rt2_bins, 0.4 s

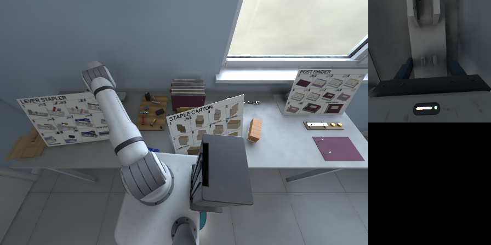R 573 -575 40, 34 2 -94, 7 -100 0, 76. Base. Head -85 58. Camera -69 80 793, 5 -53 -85, -100 -9 0

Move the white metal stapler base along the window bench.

0 128 128 129 128 128 128 102 128 128 128 128 128
